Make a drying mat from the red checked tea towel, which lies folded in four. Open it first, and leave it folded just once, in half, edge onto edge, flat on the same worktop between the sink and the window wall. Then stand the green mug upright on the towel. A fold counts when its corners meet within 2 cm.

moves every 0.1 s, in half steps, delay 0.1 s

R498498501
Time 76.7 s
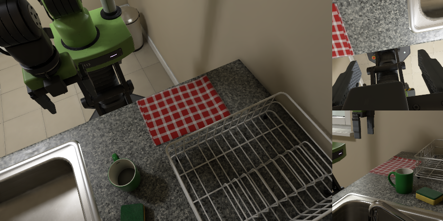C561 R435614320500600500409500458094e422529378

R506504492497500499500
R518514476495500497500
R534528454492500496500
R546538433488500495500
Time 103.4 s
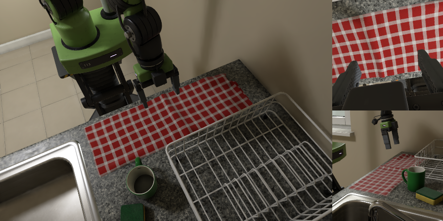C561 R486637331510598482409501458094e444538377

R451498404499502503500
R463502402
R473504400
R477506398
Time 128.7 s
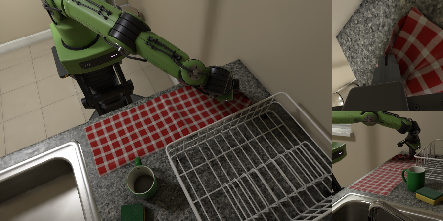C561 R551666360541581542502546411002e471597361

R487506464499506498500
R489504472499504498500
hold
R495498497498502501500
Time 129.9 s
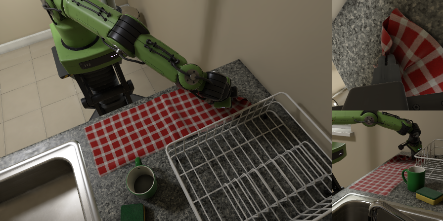C561 R550669356541585534498538408002e471595361

R506506534480500508500
R506504532482500510500
R504504532483498512500
R504504534485498511500
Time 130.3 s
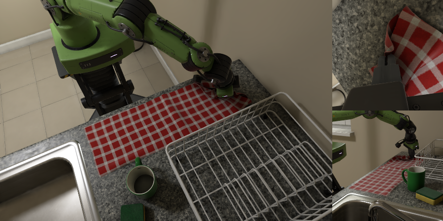C561 R552671362534591522497525403002e477588370

R505502536485498511500
R505502536485500511500
R505502530488500508500
R503502522492498507500
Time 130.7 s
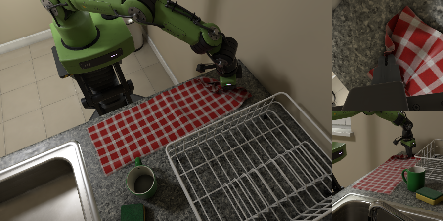C561 R553672369528595513496515401002e481586377

hold
hold
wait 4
R497502499500502500500
R503502489497506499500
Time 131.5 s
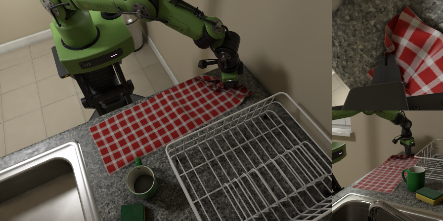C561 R554672371525596511496512401002e483587381

R507500477497508497500
R510496472496510495500
R511492476494510495500
R509486495491506499500
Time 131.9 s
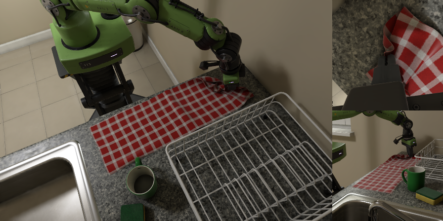C561 R556671366528596507490510401002e483589381

R508484519487502504500
R508488533483498505500
R509496535481498506500
R506506525487500504500
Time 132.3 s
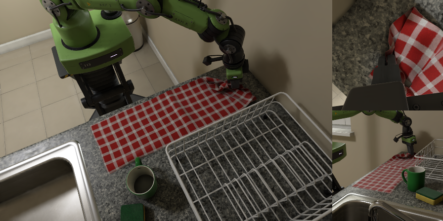C561 R558670369526597499489501401002e485587387

R503512516
R498508507498500501500
hold
hold
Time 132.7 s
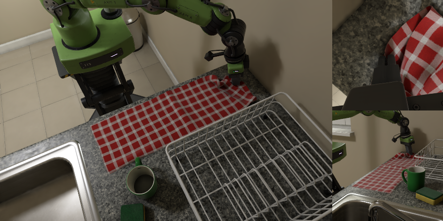C561 R560672373524597493489495401002e487589393

hold
hold
hold
R498504501
R498508501
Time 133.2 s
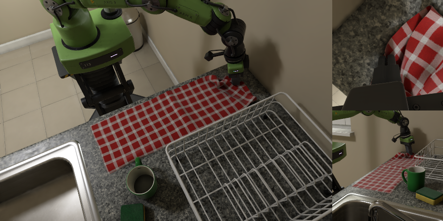C561 R560672373524597493489495401002e487590393

R496506501
hold
hold
R496506501501500502510
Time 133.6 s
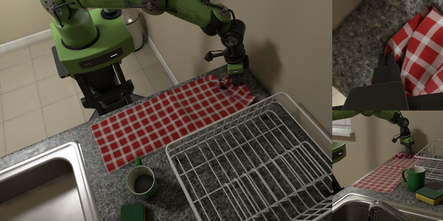C561 R560672373524597492489495401002e487590393

R497504505501500502508
R496504508500500500518
R497504511
R498502513500500500524
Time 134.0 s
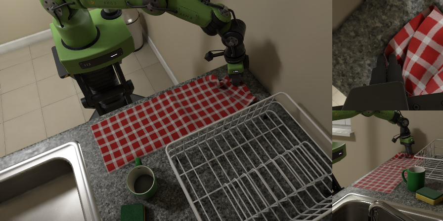C561 R560673374524597492489495401010e487590393

R498502515
R498502515500500500517
R498504513
R498504513500500500505
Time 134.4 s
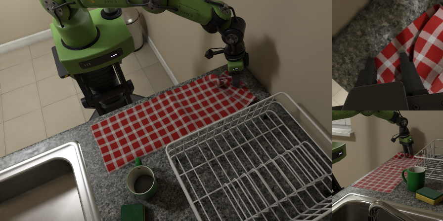C561 R560672376524597493489495401039e488590395

R495502512
R497502511
hold
hold
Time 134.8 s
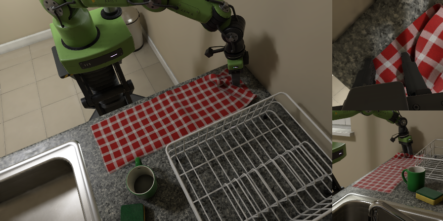C561 R560672378524597493489495401044e488590395

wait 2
R495478504
R492454502500500500497
R478430503501500502500
R458422505503502503492
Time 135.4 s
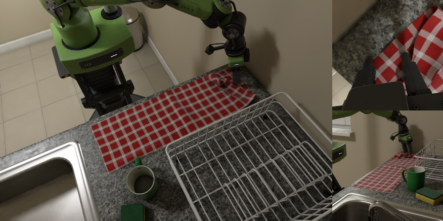C561 R560668378524597493489495401045e487585396

R433440508506506506500
R418468511507508508490
R430486509507506508500
R454492506506504505500
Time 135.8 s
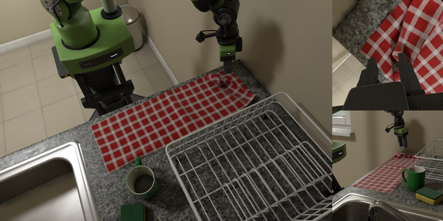C561 R546656380519598496485499401035e479564394

R478496503503502503500
R490496503
hold
hold
